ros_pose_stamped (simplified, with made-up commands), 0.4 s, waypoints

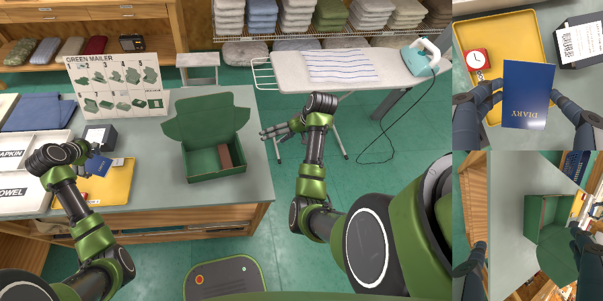R 549 -301 154, 13 67 -73, -16 74 66, 126, tips 0 -75 146, 12 74 147, -12 74 147. L 592 413 130, 21 16 -97, 88 -46 12, 69, tips 0 42 145, 12 -44 147, -12 -44 147. Base. Camera 102 -13 850, 52 -11 -85, -20 -98 0
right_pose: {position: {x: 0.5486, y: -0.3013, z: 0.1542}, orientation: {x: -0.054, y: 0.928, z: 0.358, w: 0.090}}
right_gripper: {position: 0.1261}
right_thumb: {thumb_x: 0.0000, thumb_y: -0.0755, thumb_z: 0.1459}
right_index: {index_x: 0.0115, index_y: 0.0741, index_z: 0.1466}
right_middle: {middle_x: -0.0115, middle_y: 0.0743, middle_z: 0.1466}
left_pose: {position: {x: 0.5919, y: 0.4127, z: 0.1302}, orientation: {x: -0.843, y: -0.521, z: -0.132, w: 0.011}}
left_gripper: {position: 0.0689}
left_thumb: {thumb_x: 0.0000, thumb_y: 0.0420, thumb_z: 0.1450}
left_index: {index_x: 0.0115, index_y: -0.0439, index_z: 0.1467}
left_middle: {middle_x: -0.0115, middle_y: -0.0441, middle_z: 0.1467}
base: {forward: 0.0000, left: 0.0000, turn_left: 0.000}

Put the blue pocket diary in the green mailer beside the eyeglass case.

right_pose: {position: {x: 0.5482, y: -0.3021, z: 0.1541}, orientation: {x: -0.054, y: 0.928, z: 0.359, w: 0.090}}
right_thumb: {thumb_x: 0.0000, thumb_y: -0.0754, thumb_z: 0.1460}
right_index: {index_x: 0.0115, index_y: 0.0740, index_z: 0.1467}
right_middle: {middle_x: -0.0115, middle_y: 0.0742, middle_z: 0.1467}
left_pose: {position: {x: 0.5879, y: 0.2509, z: 0.1397}, orientation: {x: -0.925, y: -0.338, z: -0.172, w: -0.019}}
left_gripper: {position: 0.0540}
left_thumb: {thumb_x: 0.0000, thumb_y: 0.0174, thumb_z: 0.1401}
left_index: {index_x: 0.0115, index_y: -0.0209, index_z: 0.1437}
left_middle: {middle_x: -0.0115, middle_y: -0.0222, middle_z: 0.1437}
base: {forward: 0.0002, left: 0.0001, turn_left: 0.000}
